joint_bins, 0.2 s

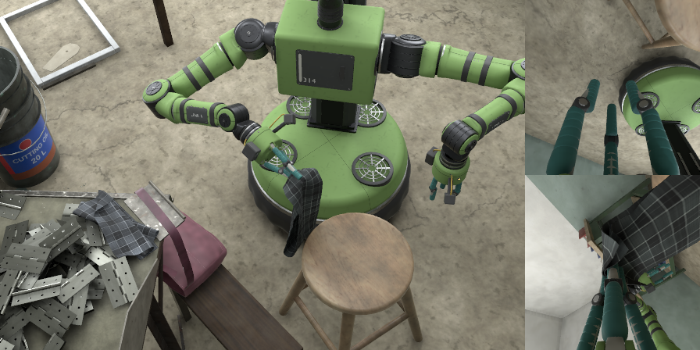R joints 61 52 -56 132 52 -33 119, 483 -4 689, 54 82 -18, -10 -15 -98, 4. L joints 117 84 -111 124 95 -93 -110, 358 353 537, 0 0 -100, 50 -87 0, 41. Torso joints 272. Camera 1305 186 1872, -56 -19 -81, -23 97 -7

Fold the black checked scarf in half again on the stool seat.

128 128 128 128 128 128 128 0 128 128 128 128 128 128 128 103 128
